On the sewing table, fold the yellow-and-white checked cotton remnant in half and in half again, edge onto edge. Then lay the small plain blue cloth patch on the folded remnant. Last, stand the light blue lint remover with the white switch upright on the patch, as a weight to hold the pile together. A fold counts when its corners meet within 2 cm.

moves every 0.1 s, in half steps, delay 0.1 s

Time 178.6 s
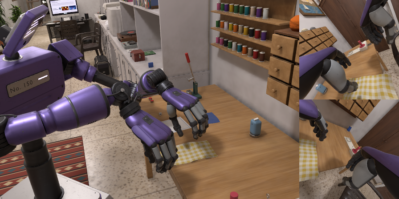C525 R494682479500600498587499451046t527546718i537618720m507618719r478619712l452622691e354611437 L530683533523594475437534569090t526476718i537360720m507360719r478359713l452356691e454684676

R482494453504472499500 L411510500504468499500
R486498457503474500500 L412512496506468500500
R486500463501476499500 L412514493507468499500e486518428
R488500464501478499500 L412514493506468497500e484514421
R488500467501478499500 L412514493506466497500e480514413
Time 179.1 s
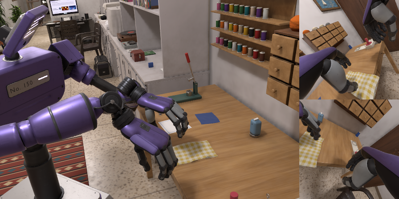C525 R490681467499600499597500477046t527546718i537618720m507618719r478619712l451622691e343614426 L508685534534592480419540543090t526476718i537360720m507360719r478359713l452356691e446696668

R489498466501480499500 L414516489507466496500
R491500470501482499500 L418520485506466494500
R490502473501484499500 L425526481507468493500
R490502479501484499500 L432532476507468490500
R495498483501488499500 L442536472507468487500
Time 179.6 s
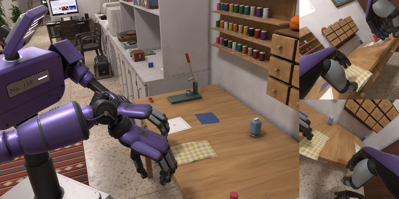C525 R488681459499600500600501497046t527546718i537618720m507618719r478619712l451622691e337617421 L487689533547588490413548514090t526476718i537360720m507360719r478359713l452356691e438703648

R493500487501492499500 L448542467506470486500e435528410
R494502491500494500500 L457548464504472485500e408548411
R496502493500494500500e515508513 L460558464506474483500e399550422
R497500494500494500500 L464568466506474477500e412540438
R497496494 L469574471505478473500e427530456
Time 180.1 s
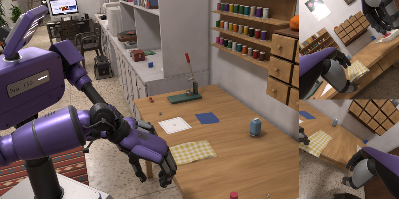C525 R487681455500600500600500507046t527546718i537618720m507618719r478619712l452622691e335618419 L476700526560580508421560490090t526476718i537360720m507360719r478359713l452356691e419712626

R496500496499498499500 L479580481505488476500e454522481
L492574489505496479500e479512498
L500562497503500486500e494506508
L501542501502502493500e500504508
L501520501
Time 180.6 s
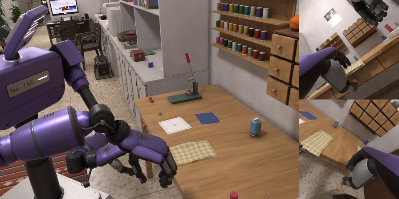C525 R487681454500600500600500509046t527546718i537618720m507618719r478619712l452622691e334618418 L473718522574564521439577483090t526476718i537360720m507360719r478359713l452356691e408717621

hold
hold
hold
hold
hold
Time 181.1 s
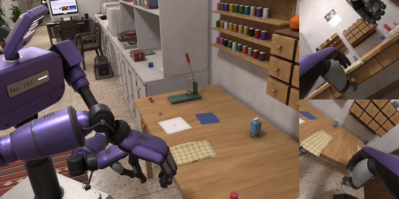C525 R487681454500600500600500509046t527546718i537618720m507618719r478619712l451622691e335618419 L473720522574564520438577484090t526476718i537360720m507360719r478359713l452356691e408717622

R499502501 L499502501
hold
hold
hold
L513498504e517488497
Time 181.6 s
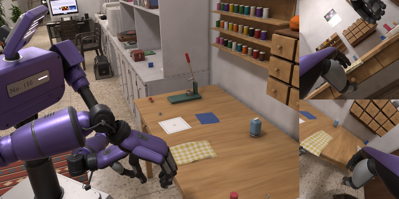C525 R487681454500600500600500509046t527546718i537618720m507618719r478619712l451622691e335618419 L473721522574564520438577484090t526476718i537360720m507360719r478359713l452356691e408718622

L531496509e524486505
L549494513e504502510
L554492515e480520511
L558494516e469526511
L559496518e483516511
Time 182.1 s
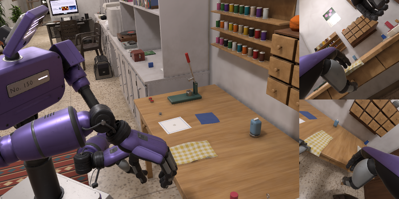C525 R487681454500600500600500509046t527546718i537618720m507618719r478619712l451622691e335618419 L483720525573565520437576484090t526476718i537360720m507360719r478359713l452356691e409718625

L559498518e505502514
L556498518e520492514
L551498515e522490512
L544498513e521490507
L532500510
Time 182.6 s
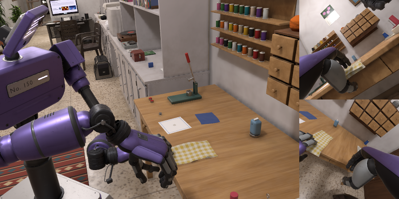C525 R487681454500600500600500509046t527546718i537618720m507618719r478619712l451622691e335618419 L498719529574565520437576484090t526476718i537360720m507360719r478359713l452356691e409719629

L521500507
L510500504
hold
hold
hold
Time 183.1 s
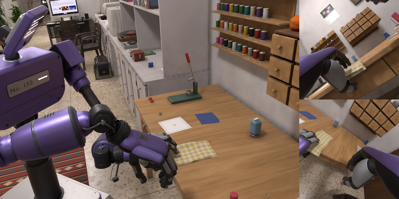C525 R487681454500600500600500509046t527546718i537618720m507618719r478619712l451622691e335618419 L504719530574564520438577484090t526476718i537360720m507360719r478359713l452356691e412719631

L497498500t500495500i500505500m500505500r500505500l500506500
L496498499
L493498498t500495500i500505500m500505500r500505500l500506500
L493498498t500496500i500505500m500505500r500505500l500506500
L493496498t500496500i500505500m500505500r500505500l500506500
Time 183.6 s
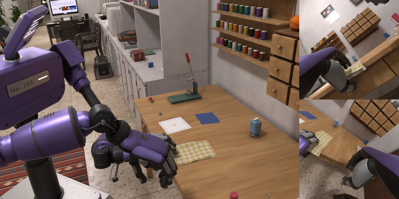C525 R487681454500600500600500509046t527546718i537618720m507618719r478619712l452622691e335618419 L504719530574564520438577484081t526472718i537365720m507365719r478363713l452362691e411719631

L494496500i500506500m500505500r500506500l500506500
L494496500t500496500i500506500m500505500r500506500l500506500
L494498500t500496500i500506500m500505500r500506500l500506500
L493498498t500496500i500506500m500505500r500506500l500505500
L493498498t500496500i500506500m500505500r500506500l500505500
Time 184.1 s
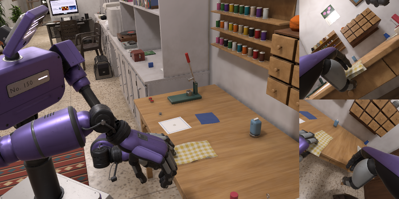C525 R487681454500600500600500509046t527546718i537618720m507618719r478619712l452622691e335618419 L502718530574564520438577484066t527466718i537374720m507373719r478373713l452372691e411719630

L493496498t500496500i500506500m500505500r500506500l500505500
L494496500t499496500i500506500m500505500r500506500l500505500
L494496500t499495500i500506500m500505500r500506500l500505500
L494498500t500495500i500506500m500505500r500506500l500505500
L492498500t500495500i500506500m500505500r500506500l500505500
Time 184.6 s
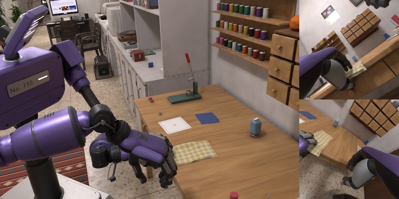C525 R487681454500600500600500509046t527546718i537618720m507618719r478619712l451622691e335618419 L501717530574564520438577484052t526460718i537384720m507381719r478382713l452380691e411719630

L492498500t500495500i500506500m500505500r500506500l500505500
L493496498t500495500i500506500m500505500r500506500l500505500
L494496500t500495500i500506500m500505500r500506500l500505500
L494496500t500494500i500506500m500505500r500506500l500505500
L493498498t500494500i500506500m500505500r500506500l500504500
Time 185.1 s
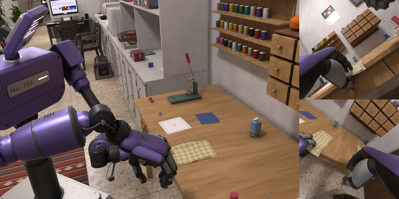C525 R487681454500600500600500509046t527546718i537618720m507618719r478619712l452622691e335618419 L500716529574564520438577484035t526452718i537393720m507389719r478392713l452388691e410719629

L493498498t500494500i500506500m500505500r500506500l500504500
L493498498t500494500i500507500m500505500r500506499l500504500
L493498498t500494500i500508499m500505500r500506499l500504500
L493498498t500494500i500509499m500505500r500506500l500505500
L494498500t499494500i500504499m500506500l500505500
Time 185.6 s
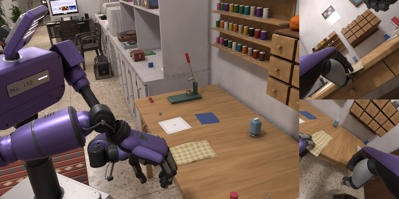C525 R487681454500600500600500509046t527546718i537618720m507618719r478619712l452622691e335618419 L498715529574564520438577484019t527443718i537400721m507397720r478402713l452395691e410719629

L494498500t499494500m500506500r500505500l500505500
L493500498t499493500m500506500r500506499l500505500
L493500498t500493499m500507499r500506500l500505500
L494500500t500493499m500507499r500504500l500505500
L494500500t500493499m500504498l500505500
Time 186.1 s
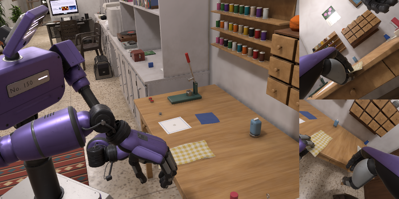C525 R487681454500600500600500509046t527546718i537618720m507618719r478619712l451622691e335618419 L497714529574564520438577484006t527435718i537403720m507403721r478410713l452403691e410719629

Lm500502498l500504500
L496502499t500494500
Lt500499499i500503499r500499500l501500500
Lt500489496i499509497m501505498
Lt501479492i499514495m501508497r500501500
